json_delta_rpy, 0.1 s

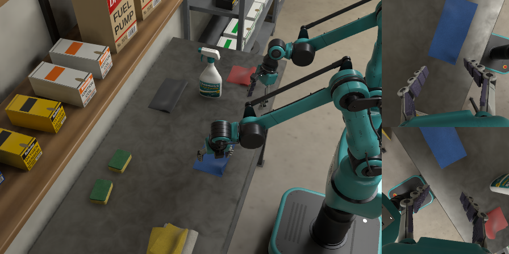R 486 -56 148, 18 20 -96, 74 -67 0, 81. L 561 277 130, 17 -29 -94, -86 -50 0, 91. Camera 274 1207 1399, 25 -61 -75, -94 -35 -2

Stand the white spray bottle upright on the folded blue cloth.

{"right": {"position": {"x": -7.4, "y": -6.9, "z": 2.0}, "rotation": {"roll": 1.0, "pitch": -0.6, "yaw": 4.9}}, "left": {"position": {"x": -2.3, "y": -13.2, "z": -15.3}, "rotation": {"roll": 1.1, "pitch": 0.5, "yaw": 1.1}, "grip": 0.48}}
